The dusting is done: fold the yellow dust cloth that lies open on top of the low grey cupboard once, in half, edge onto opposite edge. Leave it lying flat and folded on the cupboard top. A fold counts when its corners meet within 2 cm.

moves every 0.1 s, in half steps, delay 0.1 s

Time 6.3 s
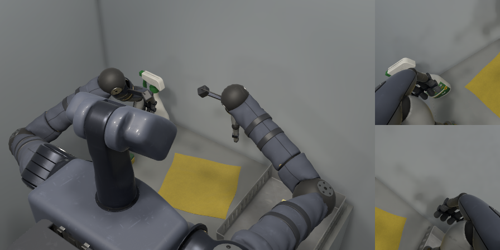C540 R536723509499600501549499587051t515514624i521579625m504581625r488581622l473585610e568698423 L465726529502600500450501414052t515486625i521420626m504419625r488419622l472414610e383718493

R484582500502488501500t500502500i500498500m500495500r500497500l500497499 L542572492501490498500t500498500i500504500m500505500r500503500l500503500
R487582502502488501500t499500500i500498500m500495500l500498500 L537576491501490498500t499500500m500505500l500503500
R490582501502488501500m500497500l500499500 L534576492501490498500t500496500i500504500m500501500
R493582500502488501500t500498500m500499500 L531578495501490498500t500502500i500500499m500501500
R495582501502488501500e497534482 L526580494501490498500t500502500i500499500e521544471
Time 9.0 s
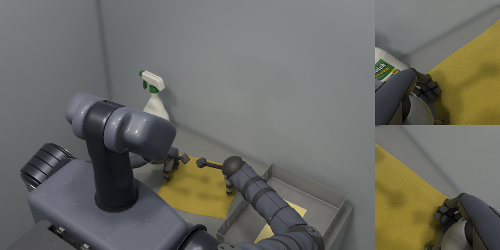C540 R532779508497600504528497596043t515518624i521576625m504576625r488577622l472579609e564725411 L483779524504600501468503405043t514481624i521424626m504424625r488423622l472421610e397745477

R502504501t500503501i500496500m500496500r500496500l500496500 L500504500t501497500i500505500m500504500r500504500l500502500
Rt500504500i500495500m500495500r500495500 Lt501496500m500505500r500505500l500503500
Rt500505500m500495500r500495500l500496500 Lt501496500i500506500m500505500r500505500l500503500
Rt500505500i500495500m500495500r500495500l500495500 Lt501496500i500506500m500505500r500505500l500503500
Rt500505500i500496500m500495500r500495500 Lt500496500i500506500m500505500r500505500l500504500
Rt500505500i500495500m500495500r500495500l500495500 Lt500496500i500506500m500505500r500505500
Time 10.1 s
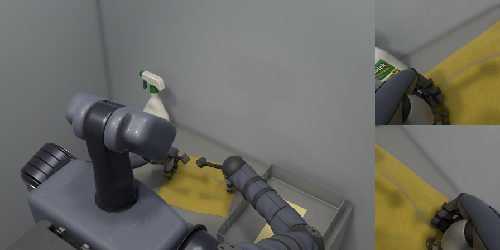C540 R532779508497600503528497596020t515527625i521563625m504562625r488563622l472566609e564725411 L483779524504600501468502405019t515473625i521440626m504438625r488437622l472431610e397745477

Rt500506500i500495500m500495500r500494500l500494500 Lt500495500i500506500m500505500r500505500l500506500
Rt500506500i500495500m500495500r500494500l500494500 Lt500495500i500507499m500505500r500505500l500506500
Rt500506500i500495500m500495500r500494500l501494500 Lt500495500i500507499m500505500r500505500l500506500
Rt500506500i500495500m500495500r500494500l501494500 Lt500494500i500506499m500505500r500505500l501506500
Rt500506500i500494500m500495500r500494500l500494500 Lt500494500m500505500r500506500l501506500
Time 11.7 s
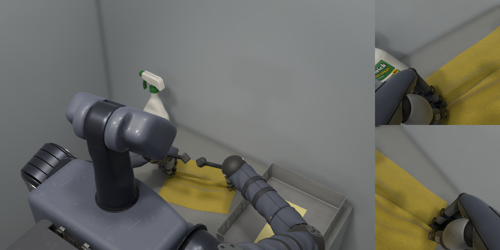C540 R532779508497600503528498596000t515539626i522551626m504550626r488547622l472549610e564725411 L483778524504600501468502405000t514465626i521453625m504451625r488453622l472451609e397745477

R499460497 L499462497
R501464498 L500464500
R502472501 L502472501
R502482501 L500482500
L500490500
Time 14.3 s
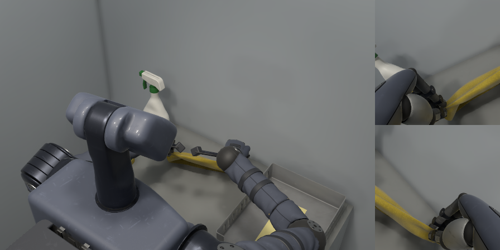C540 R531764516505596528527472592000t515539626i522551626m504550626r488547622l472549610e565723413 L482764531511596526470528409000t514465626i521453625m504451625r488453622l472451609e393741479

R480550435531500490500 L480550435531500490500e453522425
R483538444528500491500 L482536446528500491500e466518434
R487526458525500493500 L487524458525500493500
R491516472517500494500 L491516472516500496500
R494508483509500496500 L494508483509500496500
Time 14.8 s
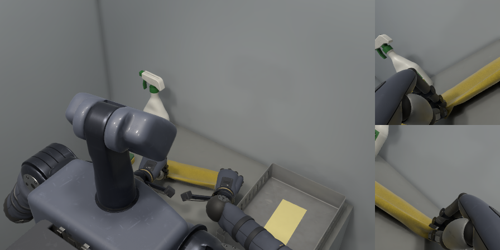C540 R526774502512585551524448582000t515539626i522551626m504550626r488547622l472549610e564739394 L477774517519585549473552419000t514465626i521453625m504451625r488453622l472451609e381747461

R498504492 L498504492
L499502497502500501500
L500500500
hold
hold
R498500496 L498500496
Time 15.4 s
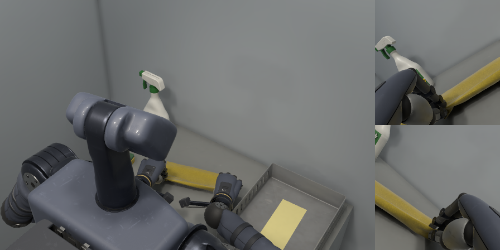C540 R526774500513584553524445580000t515539626i522551626m504550626r488547622l472549610e564741391 L477774516520583551473555421000t514465626i521453625m504451625r488453622l472451609e380747458

R498502492t500509497i499497499m500501499r499504500l499504500 L496502491t501490497i500501500m500499500r499496500l499496501
R496504486t500496499i499509501m500512501r499514501l498514501 L496502486t501502499i500486503m500487501r499486501l498486502
R496502484t500483499i499518501m500518500r500523500l499522501e505498491 L497502485t501513499i500477501m500482500r499477500l499479501
R495502481t500479499i499520500m501520500r500521500l501518500e506498490 L494502483t500518499i499476500m500479500r500478500l501480500
R495500481t500484500i500515499m500514500r501513499l501511499 L493500480t500514500r501487499
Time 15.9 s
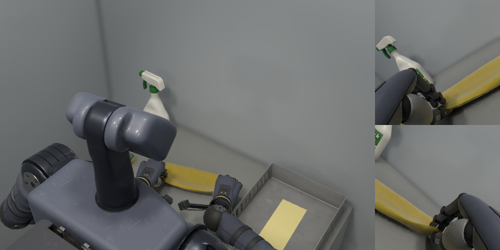C540 R525775498513584553523445580010t515535625i521560627m504561626r487561623l470562611e564741389 L476775513520583551473555421012t515467625i521441628m504440626r486440622l471438611e379747456

R493496480497500501500t500493500m500507500r501507499l501508499 L493496480496500500500t500506500r501493499l501492499
R494488478492500502500 L494488478492500502500
R495474481484500504500 L493474480484498504500
R495456485477500508500 L495456485477498508500
R496438491472500509500e526456538 L498438492472500509500e517492547
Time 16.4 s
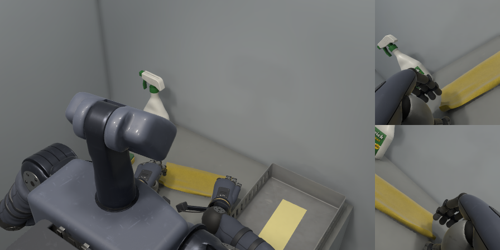C540 R524773492512586550524449583040t515519625i521574626m504574626r488575621l472577610e566740388 L474773508519586548473551419040t515481625i521426626m504426626r487425621l472423609e378747455

R499428495469500510500 L499428497469502510500e529492558
R500430500472500509500 L500432500472502509500e536494553
R499442502477498508500 L502444501477500508500e539498545
R499466502486498504500 L501466498488500505500
L501488498496500502500
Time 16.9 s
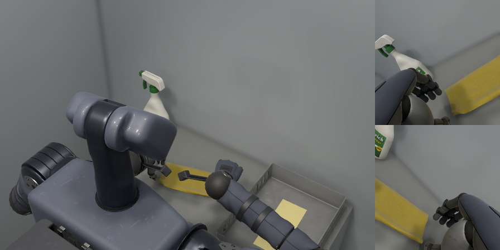C540 R523756490504597525527475593040t515519625i521575626m504574626r488575621l472577610e572728398 L474756506511597523470525408040t515481625i521425626m504426626r487425621l472423609e385745468

L500498500
hold
R499502502t500506500i500495500m500495500r500496500l500497500 L501502503t500495500i500506500m500505500r500504500l500504500
R502514508497500501500i500494500l500496500 L502514508497500501500t500495499i500503499m500502499r500506500l500506500
R504530514495500501500t500504500i500498500m500499500r500494500l500495500 L504530516495500501500t500491499i500505499m500503499
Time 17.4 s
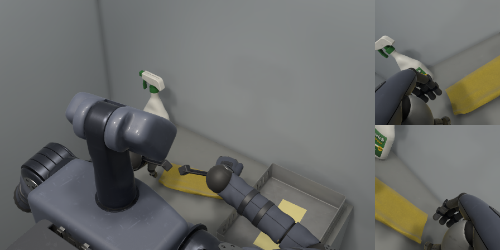C540 R523755490504597523527477593038t515520625i521573626m504573626r488574621l472576610e572727399 L474754506510597521469523408038t515480625i521427626m504427626r487426621l472424609e386745469

R507548520491500504500t500507498i500496499m500498499 L508550526492500502500t500499500i500502500
R508562526489500503500t500502499 L510562531489500503500t500497500i500503500m500502500
R509566524489500503500t500505499i500495499m500497499 L507564527488500505500t500501500i500501500m500502500
R505562519489500503500t500505499i500496499m500498500 L507562520489500503500t500498500i500501500m500501500
R503552511492502502500 L503554511492500502500t500501500
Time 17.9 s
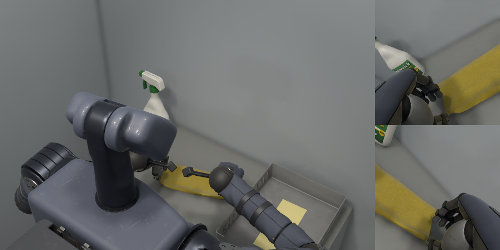C540 R524768495501599515527486595025t515528623i521566625m504568625r488569621l472572610e568730401 L475768512507599513469514406027t515473624i521432625m504431625r487431621l472429609e387746468

R501542505494500503500t500496501i500503501m500501501e493504505 L500544504493500500500
R502532501496500502500 L500530500495500501500i501499500
R501520498497500501500 L500520500
R499512497 L500510500
L501504498
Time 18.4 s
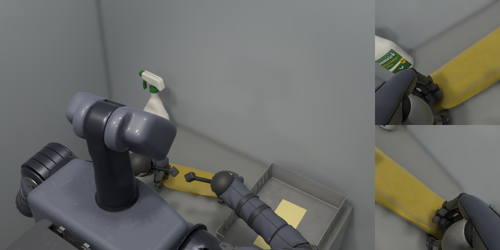C540 R525779496499600508528492596027t515527624i521568625m504569625r488568621l472571610e566732402 L476778513506600507469508405028t515474624i521432625m504431625r487431621l472429609e388747466

Rt500499500
L500500500
Rt500503500i500496500m500495500r500497500l501496500 Lt500497500i500504500m500503500r500503500l501505500
Ri500495500r500496500l501495500 Lt500496500m500504500r500504500
Rt500504500i500495500m500494500r500496500l500495500 Li500505500m500504500r500504500l500505500
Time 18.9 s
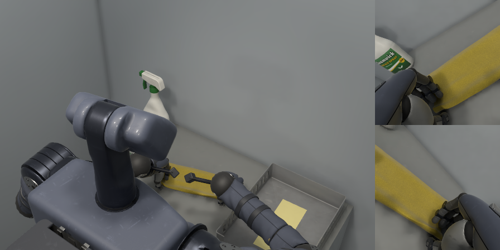C540 R525779496499600508528492596024t515527624i521566626m504566626r488567621l472569610e565732402 L476779513506600507469508405025t515473624i521433625m504433625r487432621l472432609e388747466

Rt500503500i500495500m500494500r500496500l500495500 Lt500497500i500505500m500504500r500504500l500505500
Rt500503500i500495500m500494500r500496500l500494500 Lt500497500i500505500m500504500r500504500l500505500
Rt500503501i500494500m500494500r500496500l500494500 Lt500497500i500505500m500504500r500504500l500506500
Rt500503501i500494500m500494500r500496500l500494500 Lt500497500i500505500m500504500r500504500l500506500
Rt500505500i500494500m500494500r500496500l500494500 Lt500497500i500505500m500504500r500504500l500506500
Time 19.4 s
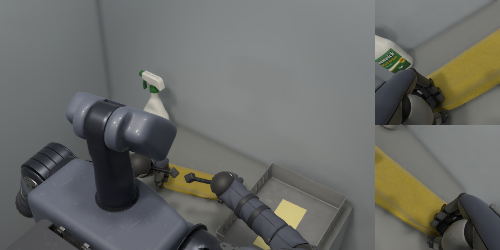C540 R525779496499600508528492596010t515532625i521557626m504557626r488560621l472560610e565732402 L476779513506600507469508405013t515468624i521441625m504439625r487439621l472440609e388747466

Rt500507500i500494500m500494500r500496500l500494500 Lt500497500i500505500m500505500r500504500l500506500
Rt499507499i500494499m500494499r500496500l500494500 Lt500497500i500505500m500505500r500504500l500506500
Rt499506499i500493498m500494499r500496500l500494499 Lt499496500i500506500m500505500r500504500l500506500
Rt500507499r500496500 Li500506499m500505500r500504500
Rt500504499i500498499m500499499r500494500 Lt500496500i499506498m500505500r500504500
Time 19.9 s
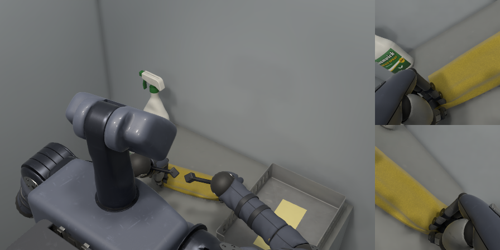C540 R525779496499600508528492596000t515537625i521551626m504549626r488555621l472552609e565732402 L476779513506600507469508405002t515464624i522448626m504446625r487444621l472449610e388747466

Rt501508498i499496499m501498499r500493500 Lt500495500i499504499m500505500r500505500
Rt501512496i499493498m501496499 Lt500494500m500505500r500505500
Lt501496499i500502499m500502499r500505500
Lt501490497i499506498m501504498
Rt501513496 Lt501487496i499508497m501505498
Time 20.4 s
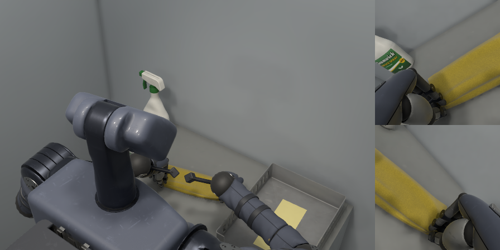C540 R525779496499600508528492596000t515537625i521550625m504548626r488547622l472550609e565732402 L476779513506600507469508405000t515463625i521449626m503450626r487452622l472451610e388747466

Ri499494498m500497498
hold
R500500500 L500500500
R501494503 L500496500
R501488503 L501488503498500499500
R501480505499500502500 L501480505497500501500
R503474506496500502500 L503474506496500502500e509492521
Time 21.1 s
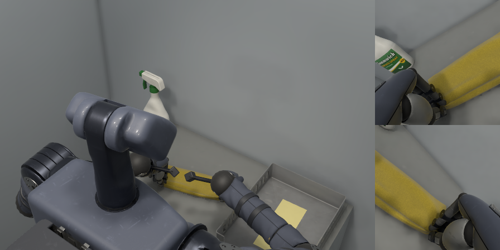C540 R525778497499600508528492596000t515537625i521550626m504548626r488547621l472550609e566732403 L476778513506600506469508405000t515463625i521450626m504451626r487453621l472451610e388747467

R504470509495500501500 L504468509495500501500
R504468514496500500500 L505468512
R503476511496500500500 L502476513496500502500
R502484508496500502500 L502486508495500501500
L501494503
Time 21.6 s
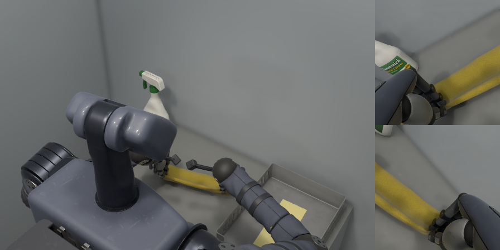C540 R525771499498600504528496596000t515537625i521550626m504548626r488547621l472550609e566728406 L477770516504600503468504405000t515463625i521450626m504451626r487453621l472451610e391745472

hold
R500498500 L500498500
hold
hold
hold
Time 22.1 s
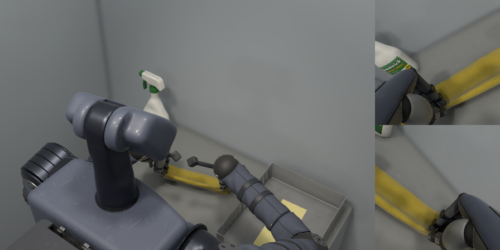C540 R526770500497600503528497596000t515537625i521550626m504548626r488547621l472550609e566727407 L477770516504600501468502405000t515463625i521450626m504451626r487453621l472451610e392745473

R505482515 L505484515
R510464531 L510464531
R514448547 L514446547
R517440558 L517438558
R521432568e487450550 L521434568
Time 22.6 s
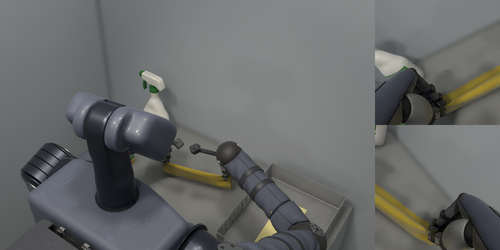C540 R528761507497600503528498596000t515537625i521550626m504548626r488547621l472550609e565723412 L479761524504600501469502405000t515463625i521450626m504451626r487453621l472451610e396744478

R522434570e484444553 L524434571
R522440570 L522440570
R520450565 L519450567
R516466553 L516466553
R513478537 L511478536
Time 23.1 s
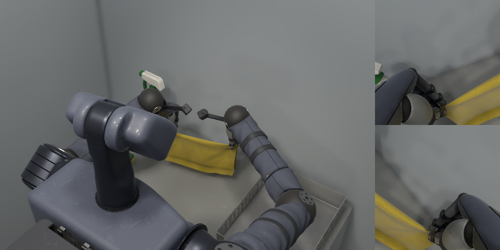C540 R534746526497600503528498596000t515537625i521550626m504548626r488547621l472550609e560710425 L485746542504600500468502405000t515462625i521450626m504451626r487453621l472451610e408736490

R507488520 L507488520
R504494509501500498500 L504494509
hold
hold
R500500500 L500500500
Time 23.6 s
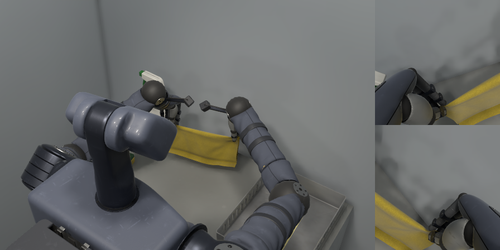C540 R535744530497600503528498596000t515537625i521550626m504548626r488547621l472550609e556707429 L486744546504600501468502405000t515462625i521450626m504451626r487453621l472451610e412734493

hold
hold
hold
hold
hold
